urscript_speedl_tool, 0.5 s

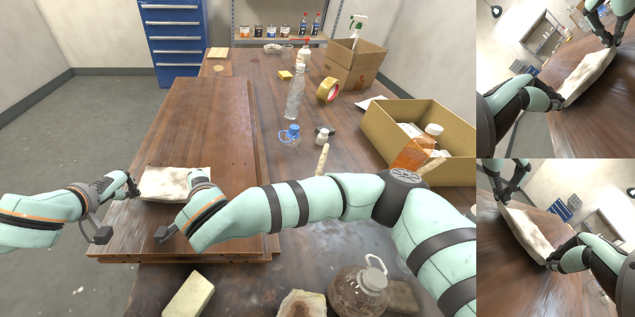R -88 397 297, -8 94 33, -23 -34 91, 0, tips 13 34 105, 19 42 106, 4 41 106. L -242 395 294, 6 94 33, -19 33 -92, 0, tips 12 -39 104, 20 -44 106, 6 -39 105. Camera 482, 0 69 73, 100 -1 0

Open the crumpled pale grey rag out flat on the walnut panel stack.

speedl(in_tool([0.003, -0.016, 0.000, -0.02, 0.00, 0.00]), a=5) # right
rq_move(255) # right
set_thumb([0.000, 0.000, 0.000]) # right
set_index([0.000, 0.000, 0.000]) # right
set_middle([0.000, 0.000, 0.000]) # right
speedl(in_tool([0.004, 0.016, 0.002, 0.02, 0.00, 0.00]), a=5) # left
rq_move(255) # left
set_thumb([0.000, 0.000, 0.000]) # left
set_index([0.000, 0.000, 0.000]) # left
set_middle([0.000, 0.000, 0.000]) # left
